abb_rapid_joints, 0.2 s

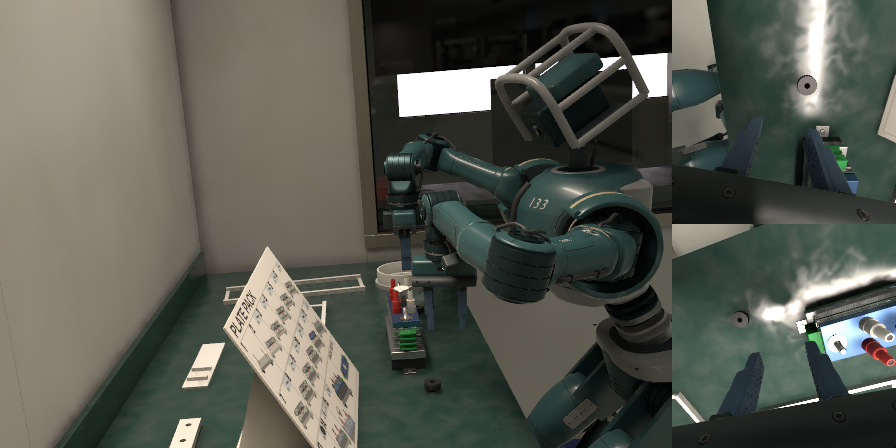R joints 114 43 -96 120 -70 91 -100, 362 -141 928, 0 0 -100, 7 100 0, 44. L joints 103 52 -87 132 -75 94 159, 317 168 897, 0 0 -100, 98 -22 0, 44. Torso joints 255. Base. Camera 461 1409 1365, 3 -98 -21, -100 -1 -8
T_ROB_R: MoveAbsJ [113.9,43.4,-95.9,119.9,-69.9,90.6,-100.5], vmax, fine, tool0;
T_ROB_R: g_MoveTo 43.9;
T_ROB_L: MoveAbsJ [103.2,51.9,-87.3,132.3,-75.2,94.1,158.6], vmax, fine, tool0;
T_ROB_L: g_MoveTo 44.0;
Set_torso [255.4];
Set_base [0.0,0.0,0.0];

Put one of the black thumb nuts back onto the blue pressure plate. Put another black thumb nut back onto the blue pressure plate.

T_ROB_R: MoveAbsJ [112.3,46.0,-95.4,121.6,-71.0,91.2,-109.6], vmax, fine, tool0;
T_ROB_L: MoveAbsJ [101.6,53.7,-88.3,130.3,-77.5,93.9,155.1], vmax, fine, tool0;
Set_base [-0.2,-0.1,0.0];
